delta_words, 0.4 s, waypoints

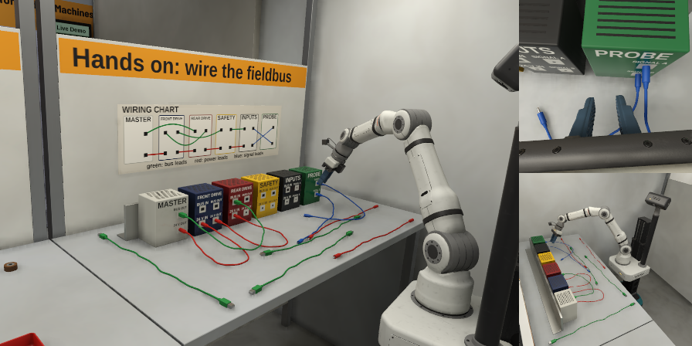R 296 385 1680, -38 88 28, 58 -1 81, 28. Base. Camera 510, 1 21 98, 100 -6 0

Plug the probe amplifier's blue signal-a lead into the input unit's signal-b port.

R left 63 down 75 near 126 ccw 23 tipright 1
